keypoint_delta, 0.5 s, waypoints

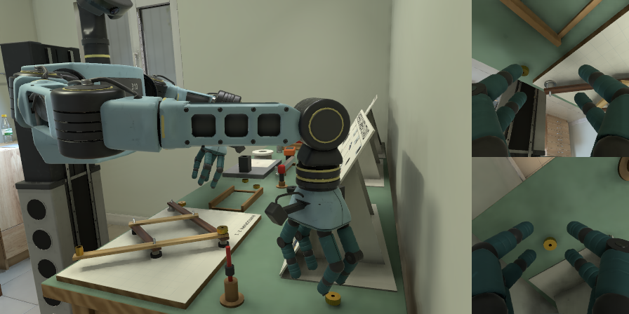R 106 272 455, -1 100 0, -59 -1 81, 35, tips 19 -26 131, 19 26 131, -19 25 131, -19 -25 131. L -104 248 936, -35 93 -12, 34 0 -94, 60, tips 19 38 131, 19 -38 131, -19 -37 132, -19 38 131. Base. Camera 326, -1 20 98, 100 5 0

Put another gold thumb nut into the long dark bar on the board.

R512546511503500494503501505t500500500i500500500m500500500r500500500 L500500500502500496499500504t500500500i500500500r500500500 B500500500
